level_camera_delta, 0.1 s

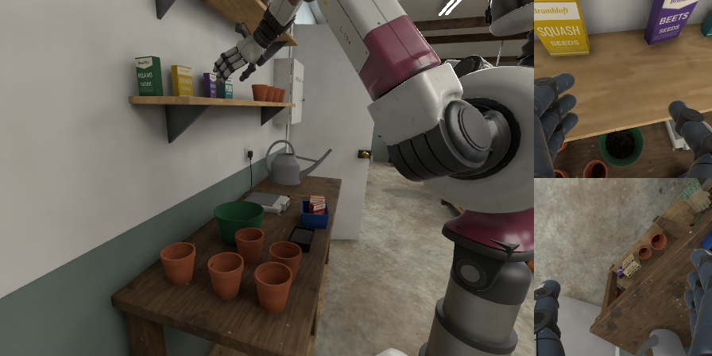R 609 114 1195, 0 100 0, -90 0 -44, 126, tips 0 -75 145, 23 74 147, 0 74 147, -23 74 147. L -119 -98 906, -65 63 44, 56 0 83, 95, tips 0 57 145, 23 -55 146, 0 -56 147, -23 -55 146. Camera 1378, 0 27 96, 100 -2 0

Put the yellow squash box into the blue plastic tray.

R500500500 L449484484501490501499t500500500i500500501m500501500r500501500
